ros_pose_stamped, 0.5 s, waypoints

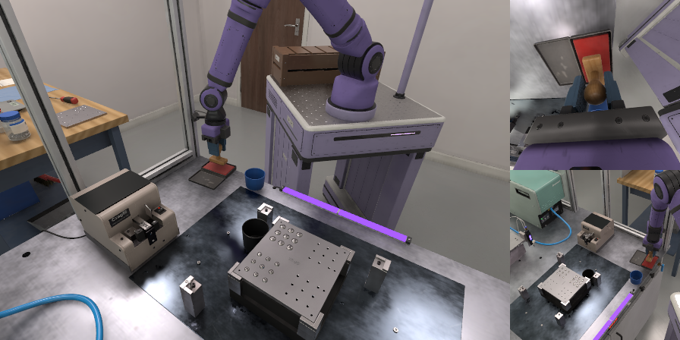R 338 -605 85, 0 0 -100, -79 61 0, 30. Camera 1199 -633 573, -81 15 -56, 18 98 1
pose: {position: {x: 0.3375, y: -0.6055, z: 0.0853}, orientation: {x: 0.439, y: -0.898, z: 0.002, w: 0.000}}
gripper: {position: 0.0301}

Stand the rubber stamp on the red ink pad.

pose: {position: {x: 0.3377, y: -0.6055, z: 0.0695}, orientation: {x: 0.437, y: -0.899, z: 0.000, w: 0.000}}
gripper: {position: 0.0227}
